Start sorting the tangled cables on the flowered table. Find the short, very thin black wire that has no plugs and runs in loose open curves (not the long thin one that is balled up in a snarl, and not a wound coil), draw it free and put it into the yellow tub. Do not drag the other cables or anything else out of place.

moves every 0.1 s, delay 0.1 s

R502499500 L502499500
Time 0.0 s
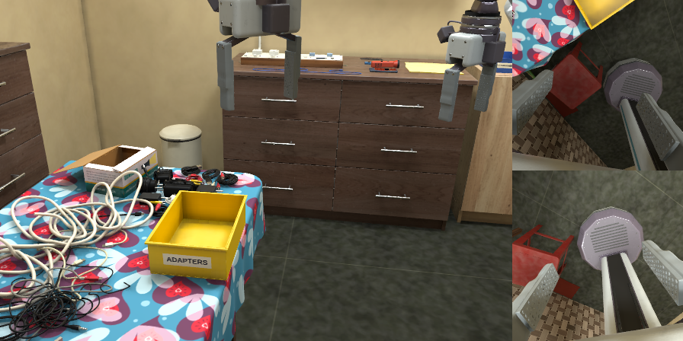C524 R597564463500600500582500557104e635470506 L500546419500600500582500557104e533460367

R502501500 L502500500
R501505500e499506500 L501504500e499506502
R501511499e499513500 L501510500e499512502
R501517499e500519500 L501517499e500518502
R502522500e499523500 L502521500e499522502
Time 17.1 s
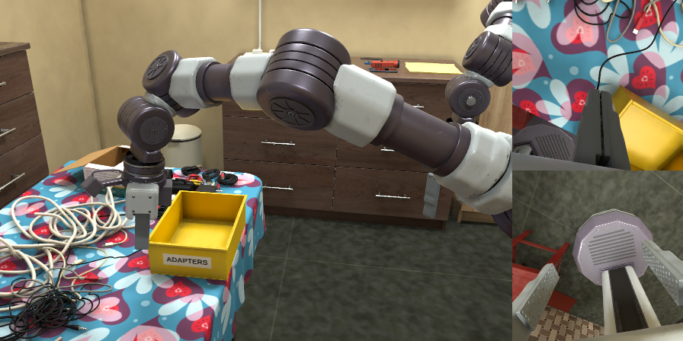C524 R597614463500600500582500557104e635520506 L450613420488599498486500599000e515531393

L511488501500505500500
L511489501500504500500
L511488502500505501500
L512488502500505501500
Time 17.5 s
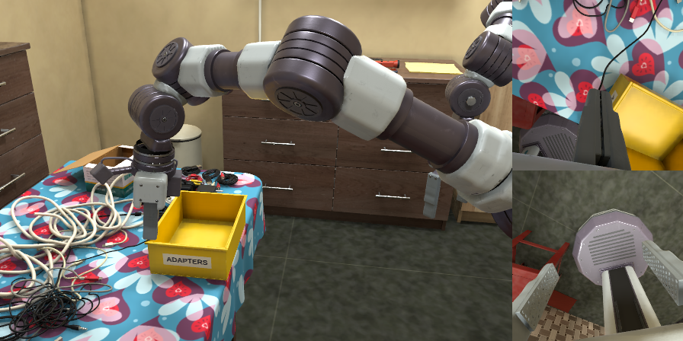C524 R597614463500600500582500557104e635520506 L454608421487599499493500600000e517527389

L512489501500504501500
L510490501500504500500
L508492502500503500500
L507493502500503500500
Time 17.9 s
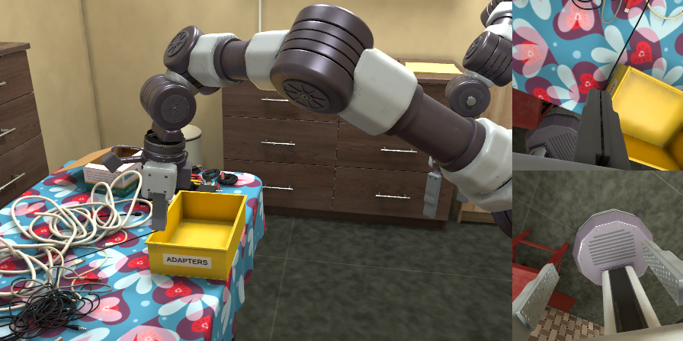C524 R597614463500600500582500557104e635520506 L457605421486599500498500600000e518524386

L506495501
L505496500
hold
hold
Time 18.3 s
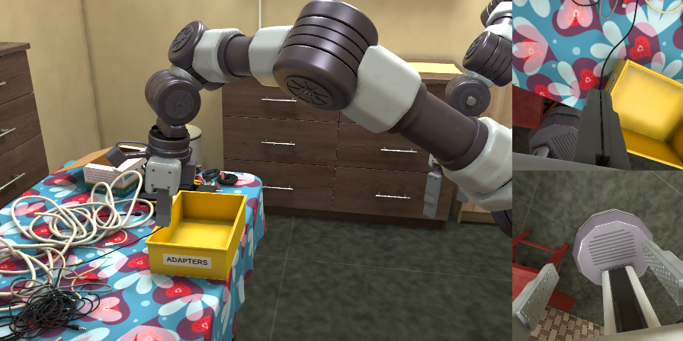C524 R597614463500600500582500557104e635520506 L459604421486599500500500600000e519523385

hold
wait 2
L502498500
L502498500500500501500
L503497500
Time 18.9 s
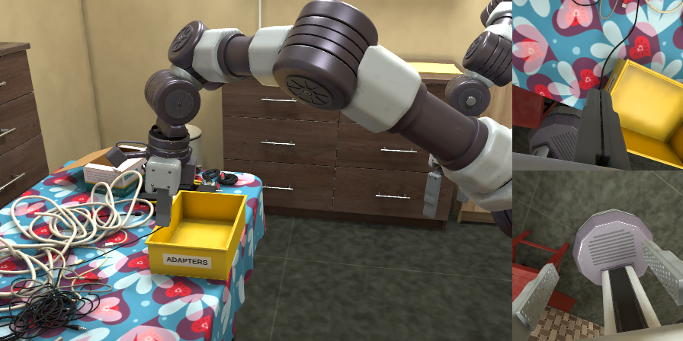C524 R597614463500600500582500557104e635520506 L459604422486599500500500600000e519523385

L504496500
L505495500
L505494500500500501500
L505494500
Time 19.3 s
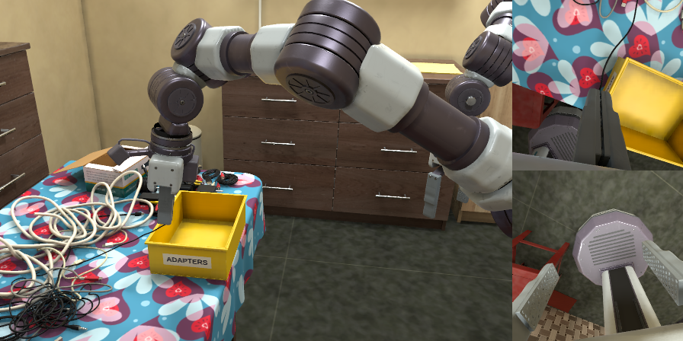C524 R597614463500600500582500557104e635520506 L460602422486599500500500600000e520522384

L505494500500500501500
L505494501
L506494501500500501500
L506494500
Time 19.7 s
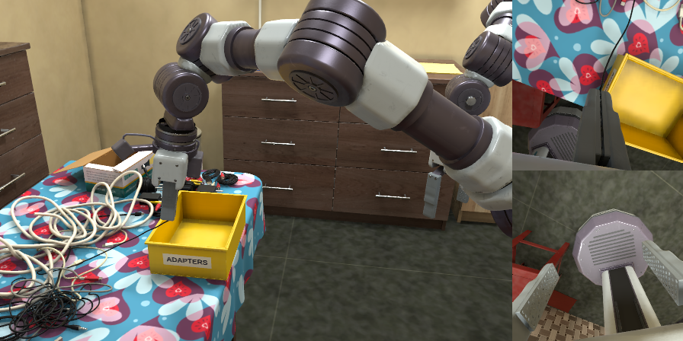C524 R597614463500600500582500557104e635520506 L461600422484599500500500600000e521521383

L506495500
L505495500500499501500
L505494500
L505494500
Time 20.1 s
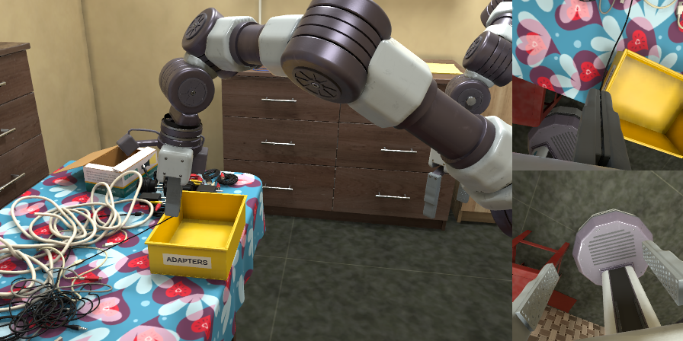C524 R597614463500600500582500557104e634520506 L463599422483599500499500600000e521520382

L505494500
L505494501500500501500
L505494501
L506494501
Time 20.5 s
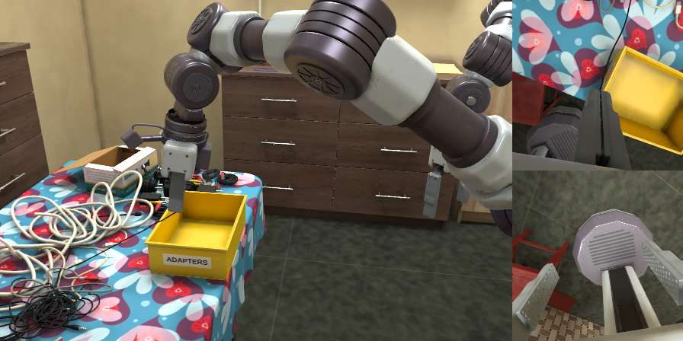C524 R597614463500600500582500557104e634520506 L464597422482598500499500600000e522519381

L506494500
L505494500500500501500
L505494500
L506494501
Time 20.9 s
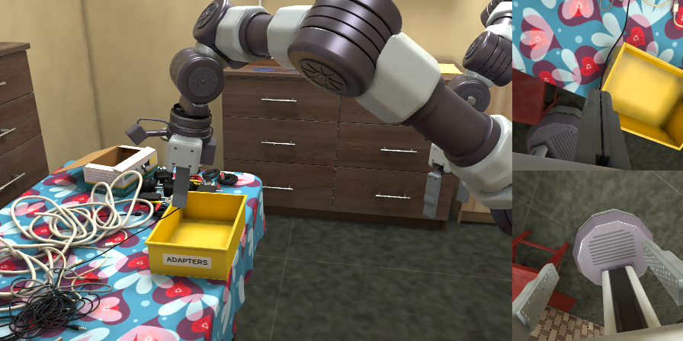C524 R597614463500600500582500557104e634520506 L466595423481598500499500600000e523518380

L506494501500499501500
L505494501
L505494500
L505494500500500501500
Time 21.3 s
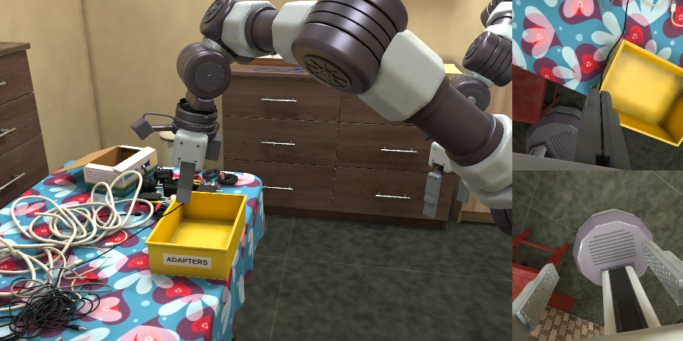C524 R597614463500600500582500557104e634520506 L468593423481598500498500600000e524516380

L506494500
L506494500
L505495500
L505495501500500501500
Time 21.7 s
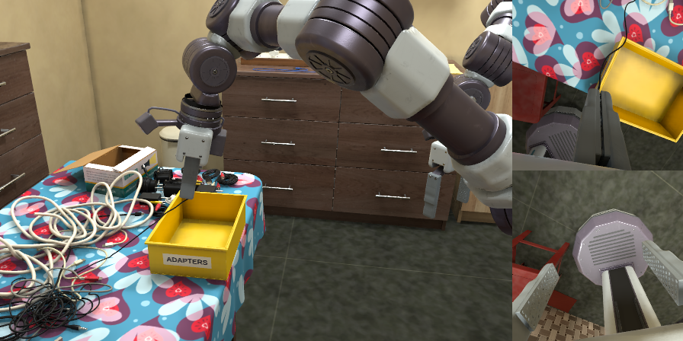C524 R597614463500600500582500557104e634520506 L469591423480598500498499600000e525515379

L505494501
L505494500
L505494500500500501500
L505495501
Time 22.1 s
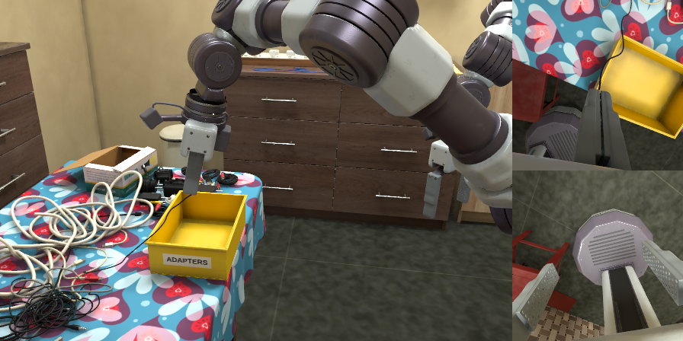C524 R597614463500600500582500557104e634521506 L471589423479598500498499600000e526514378

L506494501500499501500
L506494501
L505494501
L505495500500500501500
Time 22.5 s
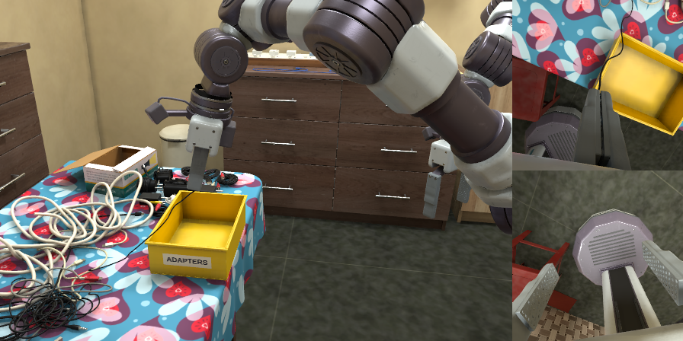C524 R597614463500600500582500557104e634521506 L472587424478597500497499600000e527513378

L505495500
L506494500
L506494501
L505494501500500501500
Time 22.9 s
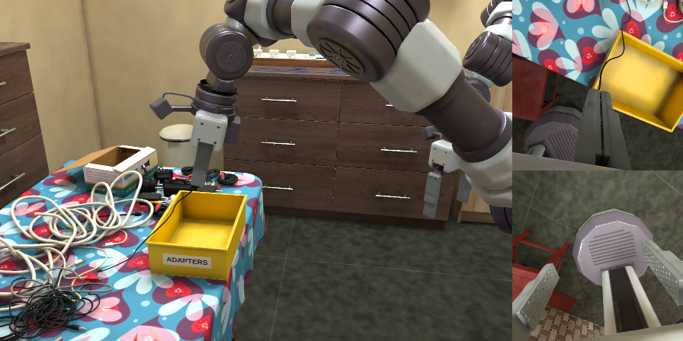C524 R597614463500600500582500557104e634521506 L474586424477597500497499600000e528512377

L505494501e506493504
L505495500e507492504
L505496500
L503497500
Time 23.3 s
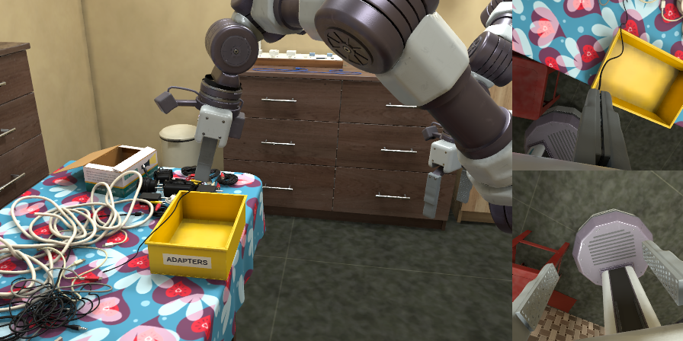C524 R597614463500600500582500557104e634521506 L475584424476597500497499600000e531510377

hold
hold
hold
L502498500500500501500
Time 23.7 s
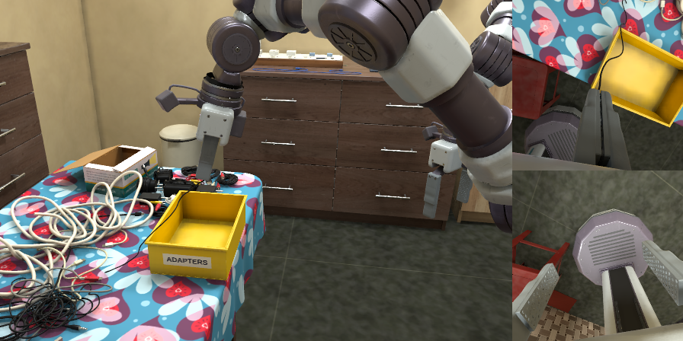C524 R597614463500600500582500557104e634521506 L475584424476597500497499600000e531510377

L501496500
L501494500500501502500
L501492501500502502500
L500490501500503502500
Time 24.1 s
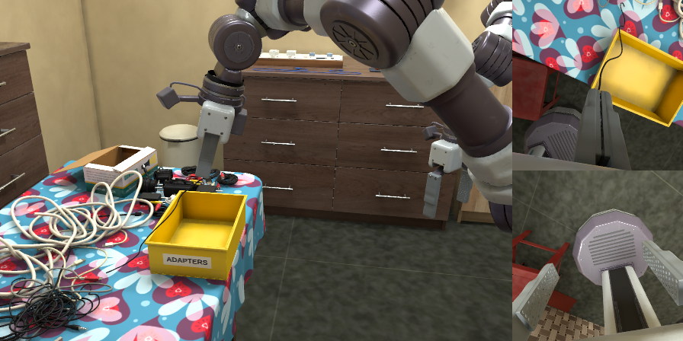C524 R597614463500600500582500557104e634521506 L475582425474597500498499600000e532509377

L500487502500504503500
L500485502500505504500
L500483502500505504500
L499481502500506505500
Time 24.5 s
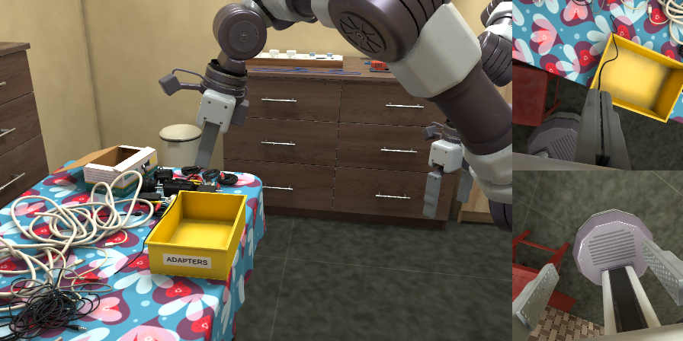C524 R597614463500600500582500557104e634521506 L475577426470595502505499600000e534507376

L499481503500506505500
L499481504500507505500
L499481504500507504500
L499481504501507504500
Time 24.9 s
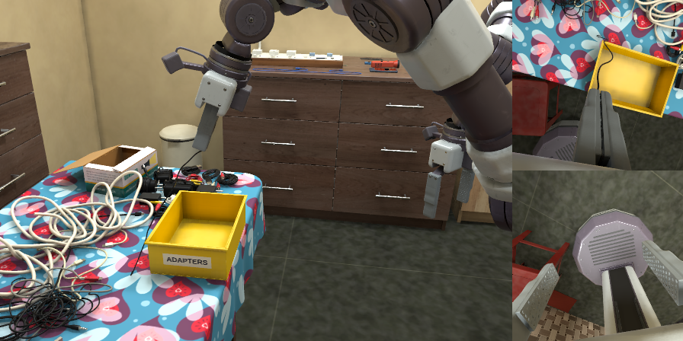C524 R597614463500600500582500557104e634521506 L474569427464593505514500599000e537504375

L499481504501507505500
L499480505501508505500
L500479506501508505500
L500479506501509504500
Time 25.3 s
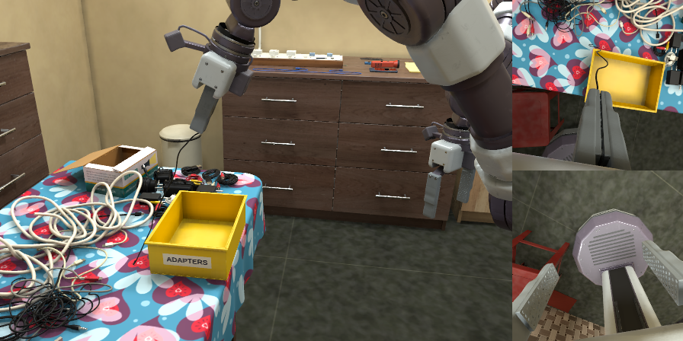C524 R597614463500600500582500557104e634521506 L473562429460591511524500597000e540502374

L500480506501509504500
L500481507501509504500
L500481508501510504500
L500481510502511504500
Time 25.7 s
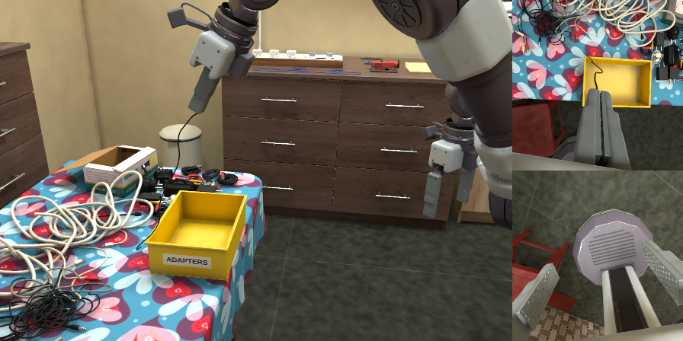C524 R597614463500600500582500557104e634521506 L472554432457588517537500593000e542501373

L500482510502511503500
L500484511502511503500
L500485512501511503500
L501486514501511503500e494503504
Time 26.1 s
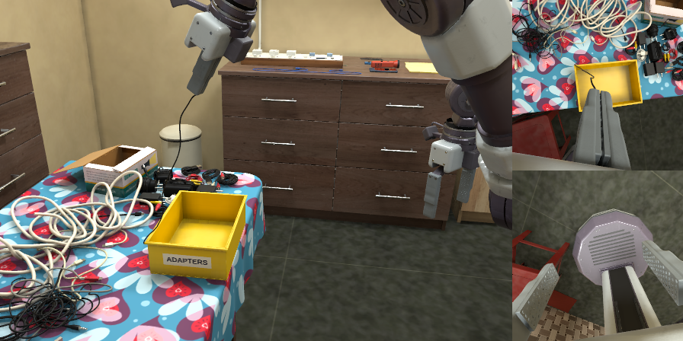C524 R597614463500600500582500557104e634521506 L472548436456586526551500586000e543500372

L501487515501511502500
L501490515501512502500
L501491516501512501500
L501492518502512501500
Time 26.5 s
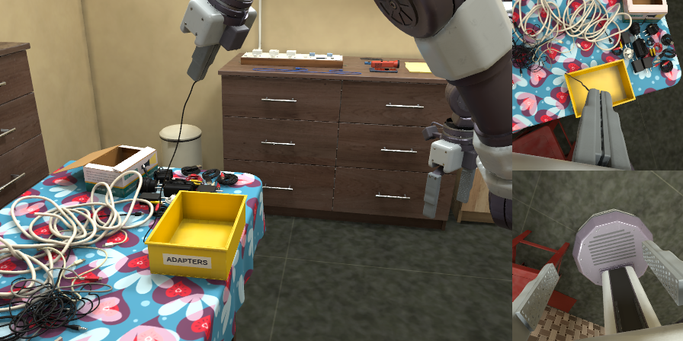C524 R597614463500600500582500557104e634521506 L472544443459585534564500577000e542501374

L502493518501512501500
L502494516501510501500
L502495514501509501500
L502497512501507501500e492504508
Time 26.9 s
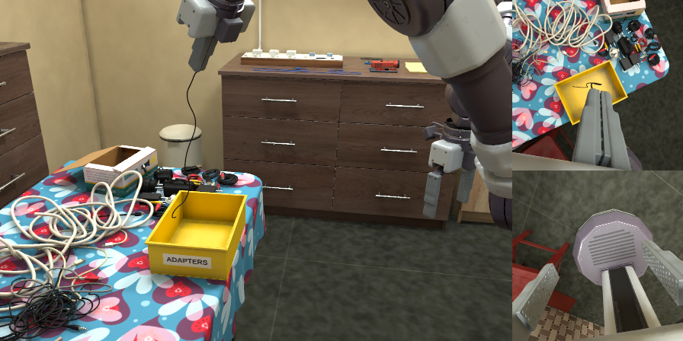C524 R597614463500600500582500557104e634521506 L472542450464584541575500566000e540501377

L501497509500506501500e492505509
L501498506500504500500
L502498504
L502498502500501500500
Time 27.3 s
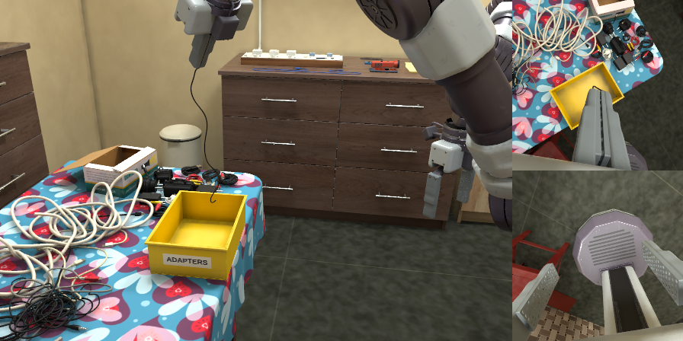C524 R597614463500600500582500557104e634521506 L472542453466584543579500562000e539502380

hold
hold
hold
hold
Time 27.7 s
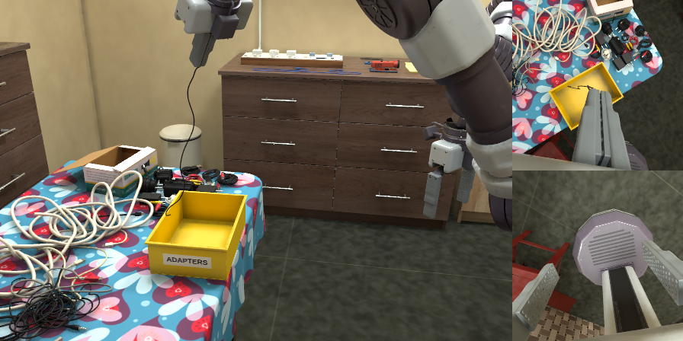C524 R597614463500600500582500557104e634521506 L472541453467584543579500561000e539502380

hold
hold
hold
hold
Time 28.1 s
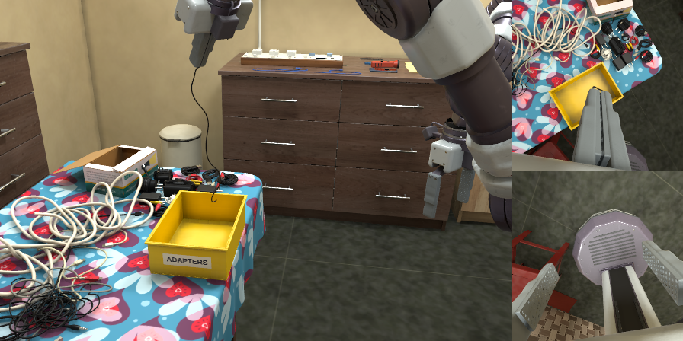C524 R597614463500600500582500557104e634521506 L472541453467584543579500561000e539502380

hold
hold
hold
hold
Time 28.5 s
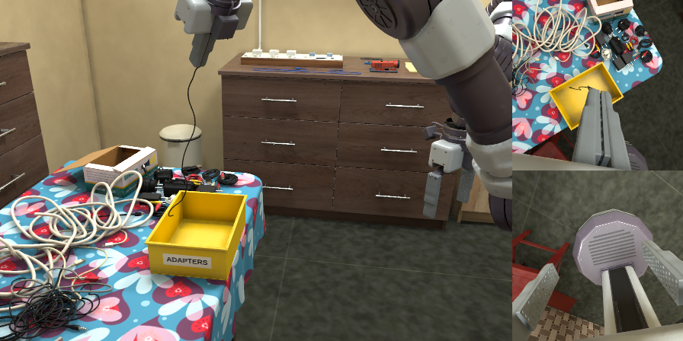C524 R597614463500600500582500557104e634521506 L472541453467584543579500561000e539502380

hold
hold
hold
hold
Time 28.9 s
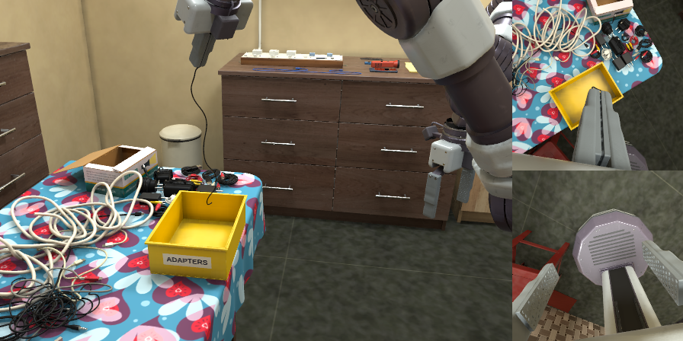C524 R597614463500600500582500557104e634521506 L472541453467584543579500561000e539502380

hold
hold
hold
hold
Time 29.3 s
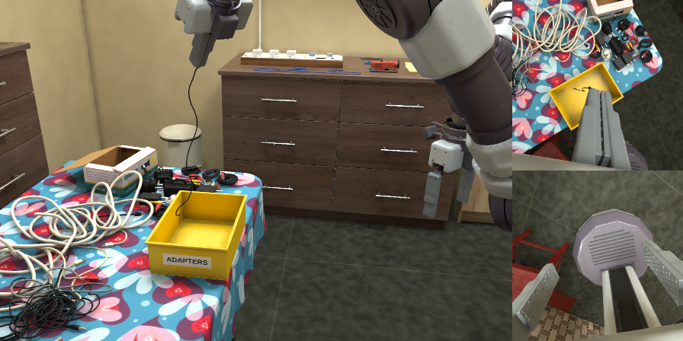C524 R597614463500600500582500557104e634521506 L472541453467584543579500561000e539502380

hold
hold
hold
hold
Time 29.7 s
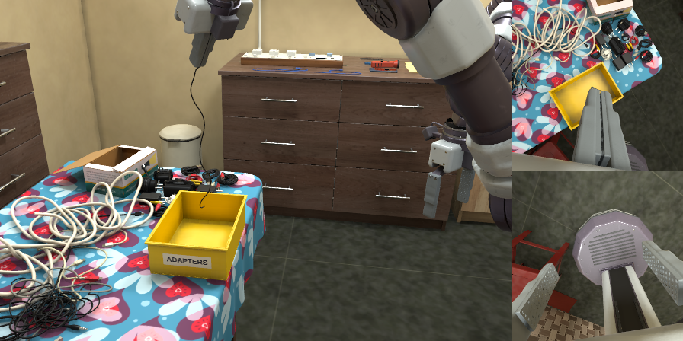C524 R597614463500600500582500557104e634521506 L472541453467584543579500561000e539502380

hold
hold
hold
hold
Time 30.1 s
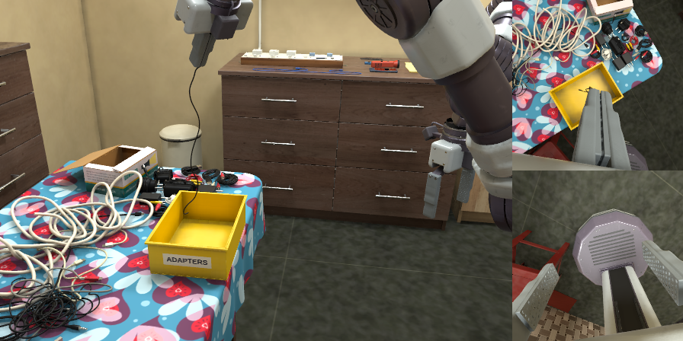C524 R597614463500600500582500557104e634521506 L472541453467584543579500561000e539502380

hold
hold
hold
hold
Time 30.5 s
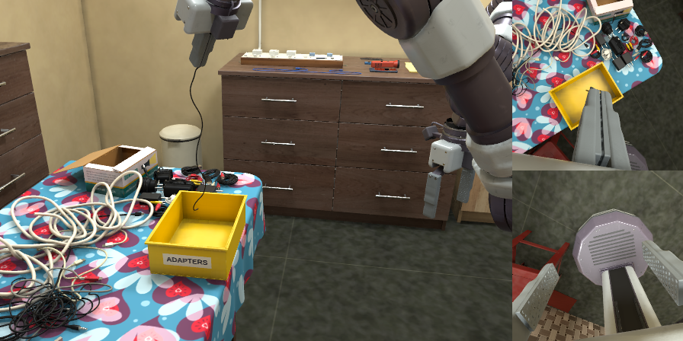C524 R597614463500600500582500557104e634521506 L472541453467584543579500561000e539502380

hold
hold
hold
hold
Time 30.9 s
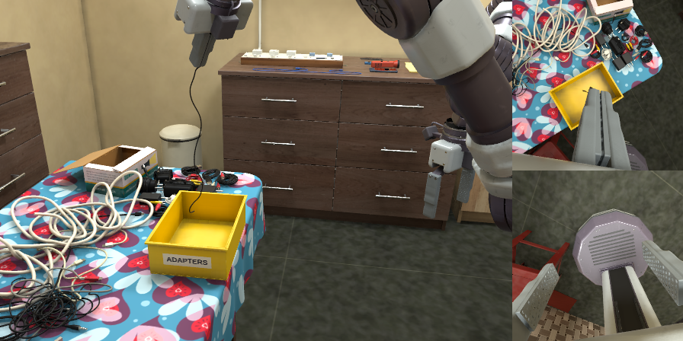C524 R597614463500600500582500557104e634521506 L472541453467584543579500561000e539502380

hold
hold
hold
hold
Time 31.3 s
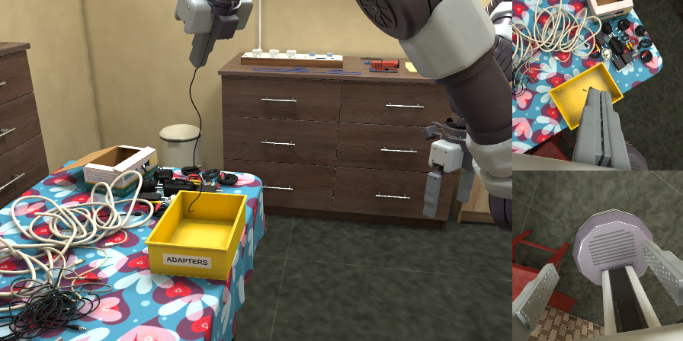C524 R597614463500600500582500557104e634521506 L472541453467584543579500561000e539502380

hold
hold
hold
hold
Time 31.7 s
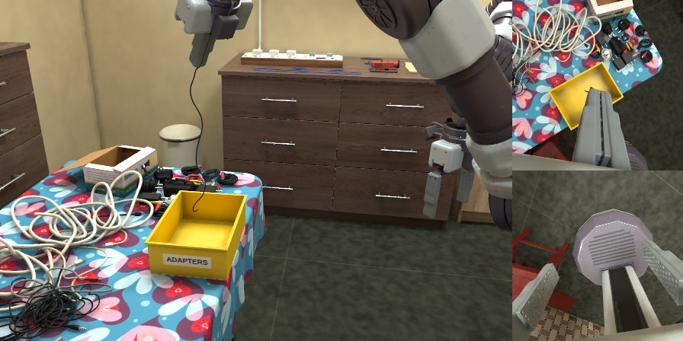C524 R597614463500600500582500557104e634521506 L472541453467584543579500561000e539502380

hold
hold
hold
hold
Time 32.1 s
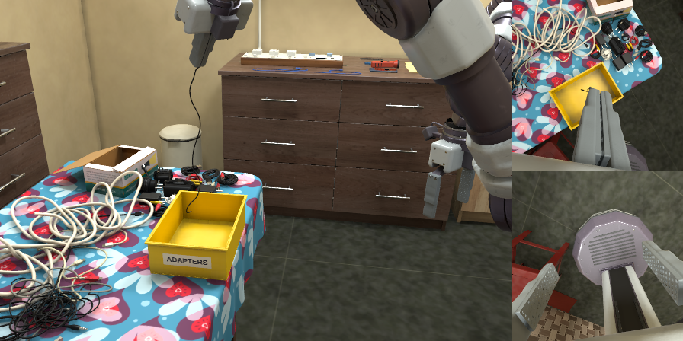C524 R597614463500600500582500557104e634521506 L472541453467584543579500561000e539502380

hold
hold
hold
hold
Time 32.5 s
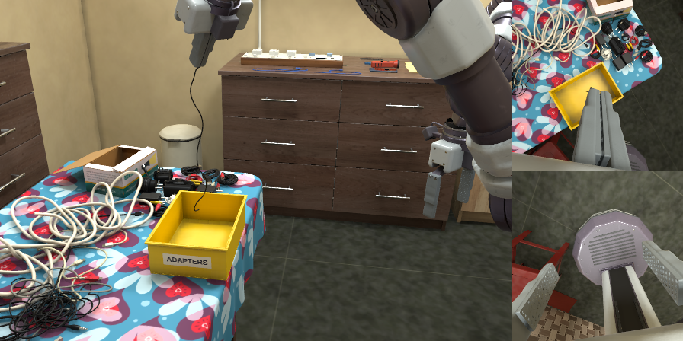C524 R597614463500600500582500557104e634521506 L472541453467584543579500561000e539502380

hold
hold
hold
hold
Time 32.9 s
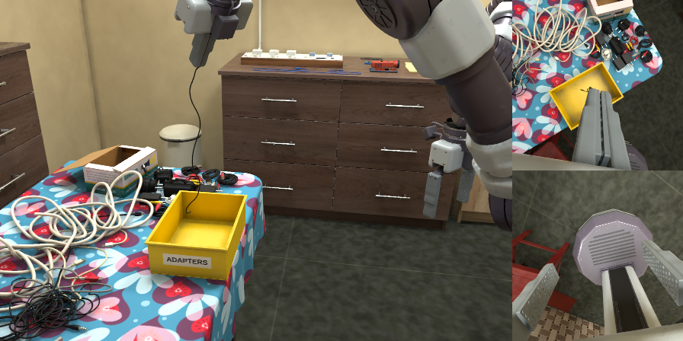C524 R597614463500600500582500557104e634521506 L472541453467584543579500561000e539502380

hold
hold
hold
hold
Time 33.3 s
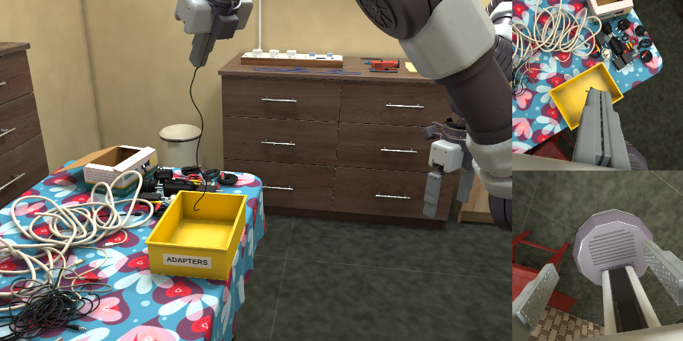C524 R597614463500600500582500557104e634521506 L472541453467584543579500561000e539502380

hold
hold
hold
hold
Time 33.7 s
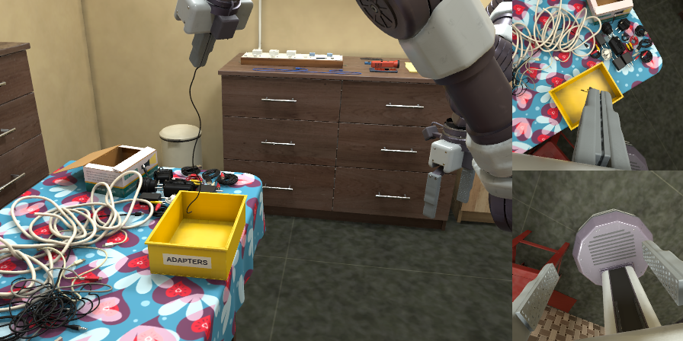C524 R597614463500600500582500557104e634521506 L472541453467584543579500561000e539502380

hold
hold
hold
hold
